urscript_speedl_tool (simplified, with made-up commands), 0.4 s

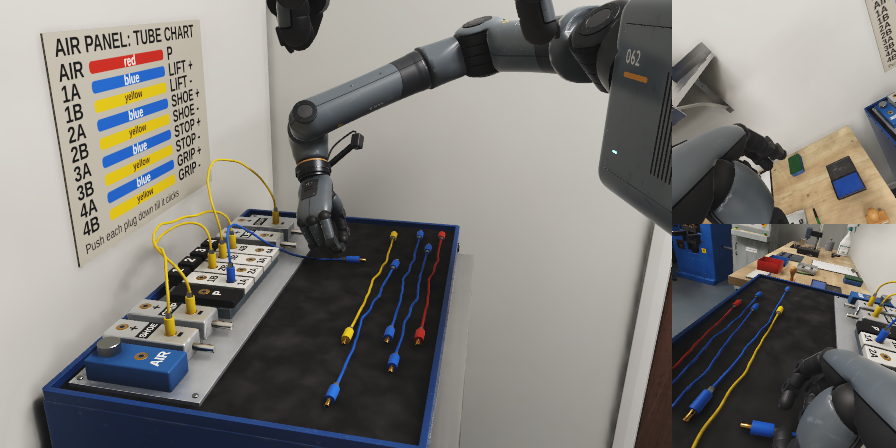R 9 425 1010, 42 91 -5, -32 9 -94, 6, tips 17 30 108, 25 62 108, 6 44 75, -13 40 67. L 41 11 321, 0 100 0, 100 0 -1, 96, tips 17 13 122, 29 -106 123, 6 -107 125, -18 -107 121. Base. Camera 453, 0 35 94, 100 0 0

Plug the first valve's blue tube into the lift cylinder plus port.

right: speedl(in_tool([0.007, 0.001, 0.030, -0.04, -0.01, 0.07]), a=5)
right: rq_move(237)
right: set_thumb([0.000, 0.000, 0.000])
right: set_index([0.000, 0.000, 0.000])
right: set_middle([0.000, 0.000, 0.000])
right: set_ring([0.000, 0.000, 0.000])
left: speedl(in_tool([0.000, 0.000, 0.000, 0.00, 0.00, 0.00]), a=5)
left: rq_move(0)
left: set_thumb([0.000, 0.000, 0.000])
left: set_index([0.000, 0.000, 0.000])
left: set_middle([0.000, 0.000, 0.000])
left: set_ring([0.000, 0.000, 0.000])
set_base([0.000, 0.000, 0.000])
